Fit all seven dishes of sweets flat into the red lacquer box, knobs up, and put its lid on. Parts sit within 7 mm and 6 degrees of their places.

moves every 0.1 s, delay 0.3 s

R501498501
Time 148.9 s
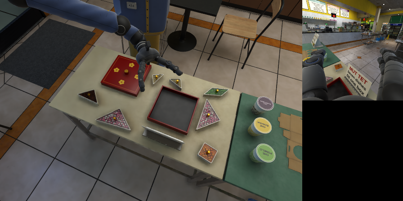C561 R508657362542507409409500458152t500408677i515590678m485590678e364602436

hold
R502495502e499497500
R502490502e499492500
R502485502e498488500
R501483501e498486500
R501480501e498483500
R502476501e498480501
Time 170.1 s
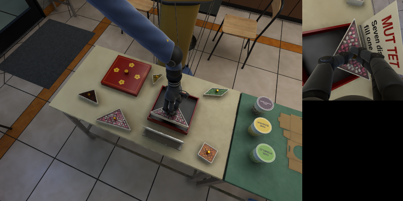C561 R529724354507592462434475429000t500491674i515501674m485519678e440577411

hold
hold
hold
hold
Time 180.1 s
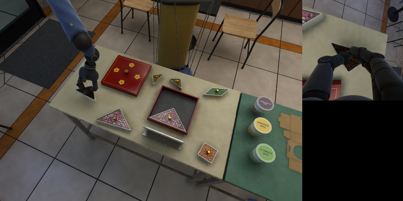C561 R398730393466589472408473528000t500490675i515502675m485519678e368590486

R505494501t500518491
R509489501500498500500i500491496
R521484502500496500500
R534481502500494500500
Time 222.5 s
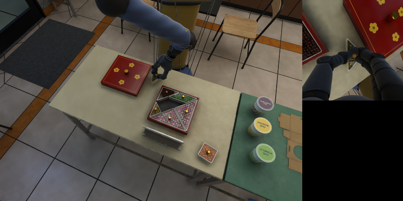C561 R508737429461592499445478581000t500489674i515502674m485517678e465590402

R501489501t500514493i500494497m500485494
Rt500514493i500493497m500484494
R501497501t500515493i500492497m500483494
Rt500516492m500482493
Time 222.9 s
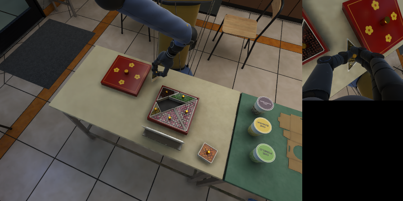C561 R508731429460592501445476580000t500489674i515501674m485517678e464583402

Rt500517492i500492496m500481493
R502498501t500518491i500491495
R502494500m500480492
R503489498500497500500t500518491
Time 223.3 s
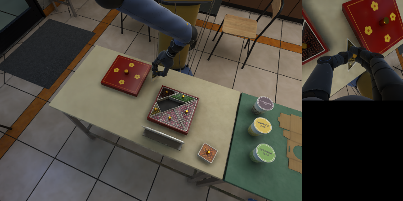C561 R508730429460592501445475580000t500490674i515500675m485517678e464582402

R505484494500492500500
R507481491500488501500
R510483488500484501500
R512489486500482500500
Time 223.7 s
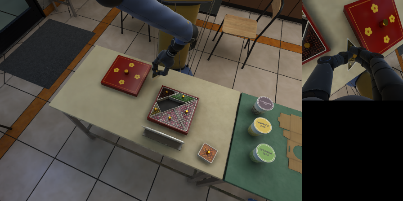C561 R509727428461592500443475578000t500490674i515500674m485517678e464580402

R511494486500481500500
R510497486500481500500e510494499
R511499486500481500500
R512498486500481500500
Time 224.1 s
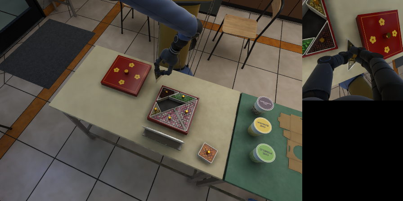C561 R513721421462592491425475562000t500490674i515500674m485517678e469574402

R512498486499481500500
R511499486499481500500
R510499486500481500500
R510498486500481500500
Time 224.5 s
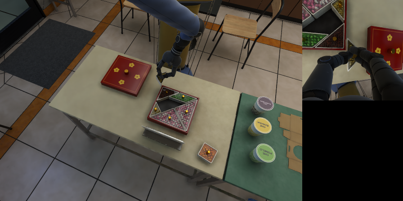C561 R517721415465592480411474537000t500490674i515500674m485517678e473572401

R510498486499481500500e492495502
R511499487499480500500e491495502
R511498487500481500500e482503503
R511498487500481500500e466516506
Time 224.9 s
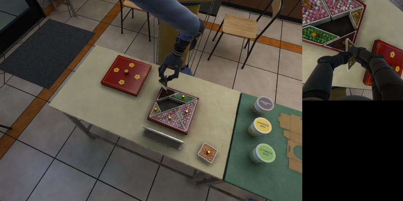C561 R522721408472592471404474510000t500490674i515500674m485517678e473570401

R509499487500481499500e466516507
R509499487500481499500e463517509
R510498486500480499500e460519510
R510499487499480500500e465514511
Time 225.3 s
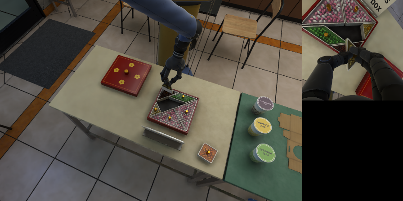C561 R526721401481592465405474482000t500490674i515500674m485517678e466572402

R510498487499481499500e464513512
R510498487500481499500
R510498486500481499500e460518515
R510498486500480499500e463514515
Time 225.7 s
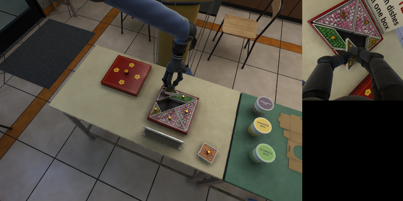C561 R531721395492592460415474455000t500490674i515500674m485517678e454577405

R509499487500480499500
R509499486499481499500
R509502487500482499500
R509504489500484499500
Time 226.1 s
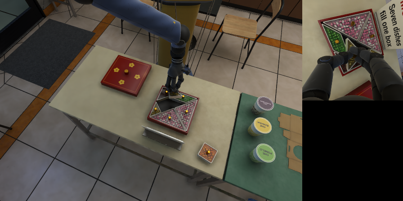C561 R535721388504592461431474432000t500490674i515500674m485517678e441582410

R506508492500488499500
R504511496500492499500
R502510499
R501506501
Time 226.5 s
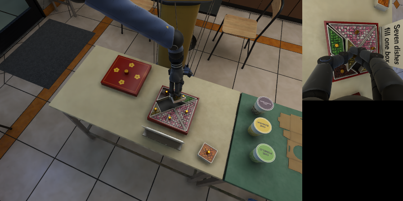C561 R538723382514592463450474417000t500490674i515500674m485517678e435583413

R501502502
hold
Ri500491495m500479491
hold
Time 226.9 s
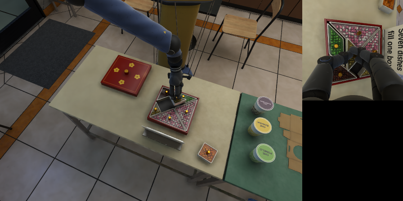C561 R539727381516592464454474415000t500490674i515500674m485517678e433586414

R501499501
R502502501499499501500
R502505501499499502500
R501507502
R501507501
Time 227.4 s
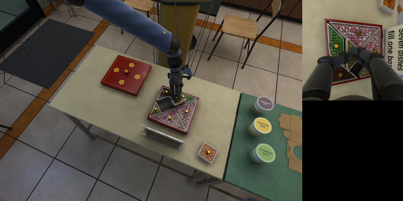C561 R539728382516592463454474415000t500490674i515500674m485517678e433587414

R501507501
R501507501
R501509502e502505499
R502511502e505501496
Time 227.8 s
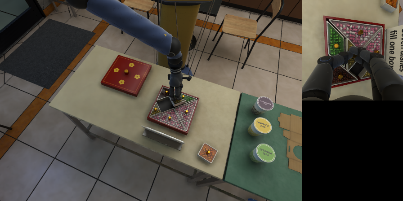C561 R539731382515592463455473415000t500490674i515500674m485517678e435589413

R503511501e509501496
R502510501e506502497
R501508501e504502498
R501506501e503501498
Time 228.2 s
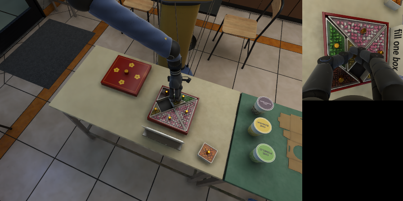C561 R539736382515592463456473415000t500490674i515500674m485517678e437591412

Re501500499
hold
hold
hold
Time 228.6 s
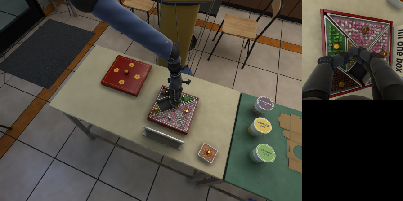C561 R539740382515592463455473415000t500490674i515500674m485517678e440591411

R501501501t500509496i500495498m500489496
Rt500499500i500499500m500499500
Rt500498500i500501500m500501500
R501500501t500497500i500503500m500502500
R501497501500499500500t500496501i500504500m500504500
R502491501t500490501i500514501m500508499
R501483501t500487502i500515502m500510499
R501477501i500517503m500505500
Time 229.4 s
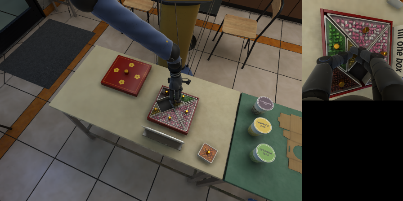C561 R539740382515592463455473415000t500489674i515501674m485519679e440591411

R504475499500501500500i500512502m500499500
R508477494
R517484483500502500500i500504501
R525490472500504499500t500499500e523496490
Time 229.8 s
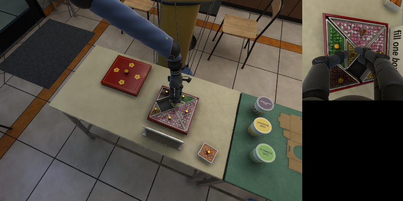C561 R540734382516591463456473414023t500477676i515516676m485528678e439586411

R530496466499505498500e527502488
R533498462499505498500
R531499460499505498500
R528497459498505498500
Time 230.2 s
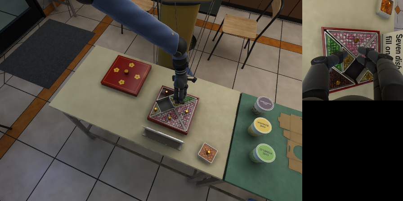C561 R546727375515591463453474416027t500475676i515524678m485525678e445582409

R527497458498505498500
R525498458498505498500
R524498456498506498500
R521499456498506498500
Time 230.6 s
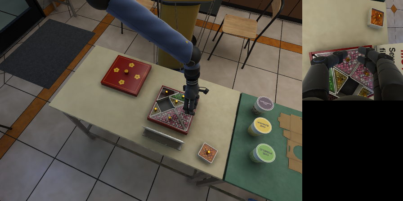C561 R559727356515590460446474420028t500474676i515524678m485525678e458584404

R519498455498505498500
R517498454498505498500
R514498452498505498500
R512499452498505498500
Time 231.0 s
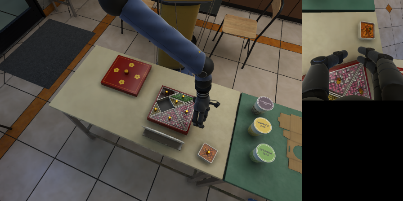C561 R569727337514590458438475426028t500474676i515524678m485525678e470588401

R510502455497505499500
R508507460497504499500
R505511473498503499500
R503513485
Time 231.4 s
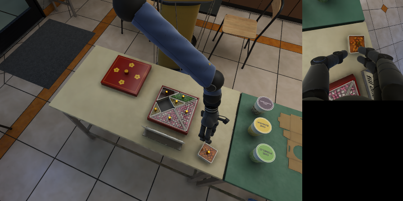C561 R576726316514589456432476431028t500474676i515524678m485525678e482593399

R501512494
R501508499
hold
hold
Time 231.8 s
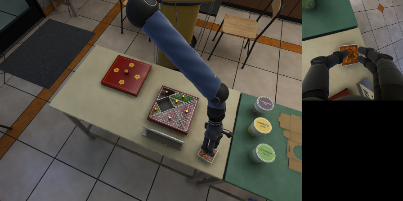C561 R578732303513588454429476434028t500474676i515524678m485525678e491600399

hold
R500512500t500504500i500495500m500495500
R500522500499501500500
R501521501t500504500i500495500
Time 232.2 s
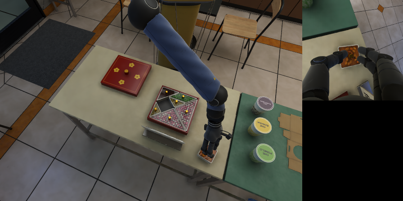C561 R578734302513587453429475434028t500474676i515524678m485525678e492601399

R501512500t500504500i500495500m500495500
R500508501500500500500t500503501i500495500m500495500
R499508501i500495500m500501500
Rt500501502i500495500m500501500
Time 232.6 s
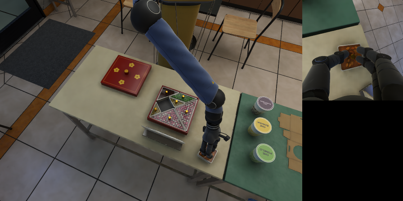C561 R578741301513587453428475435019t500479676i515520678m485520678e494606400

Rt500500502i500495500
Rt500500502i500495500
Rt500500502i500495500m500499500
Rt500499501i500497499m500496499
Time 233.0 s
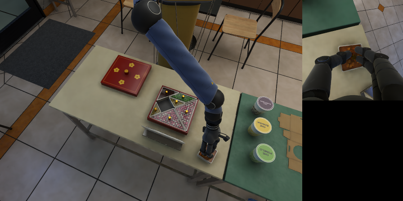C561 R579742302513587453428476435009t500486674i515514678m485521678e495608400

Rt500507497i500492496m500489496
Rt500515493i500487493m500483494
Rt500518491i500486493m500481493
hold
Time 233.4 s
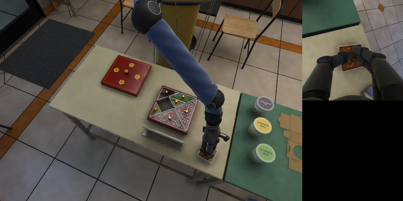C561 R579742302513587453428476435003t500489675i515509678m485521678e495608400

Rm500481494
R499504501
R499503501
R500500501
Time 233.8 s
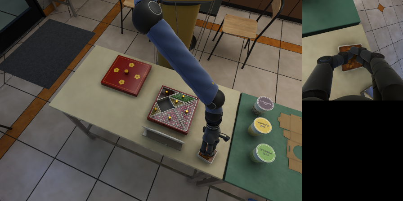C561 R579742301512587452428475435000t500490674i515501674m485519677e495608400

R500495501500500500500
R500488501500500501500
R501481502499500502500
R502478503t500515493i500493497m500483494
R502479502500500502500t500513494i500494497m500484494
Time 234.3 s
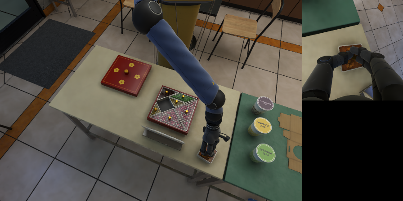C561 R578742301512587452429474435000t500491674i515501674m485519678e495607400

R502484501t500515493i500493497m500483494
R502490501t500517491i500491495m500481492
R501494501
Ri500490495m500480492
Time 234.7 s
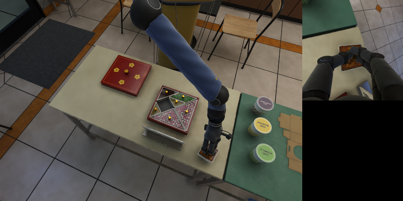C561 R578734302510587451429471435000t500491674i515501674m485519678e495601399

R500498501
hold
R501497502
R501494505
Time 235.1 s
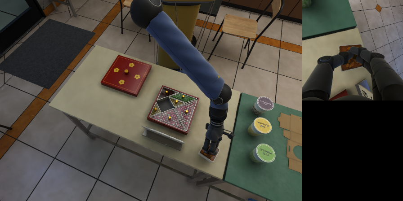C561 R578732302509587452429472435000t500491674i515501674m485519678e495599399

R500489509499501501500
R499483521500503501500
R497479534500505500500
R493479544500507500500
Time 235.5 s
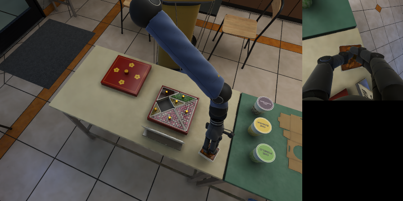C561 R578730303509587451429471435000t500491674i515501674m485519678e494598399

R491483550501508500500
R488490551501508501500
R485496548501508501500
R483499545501508501500
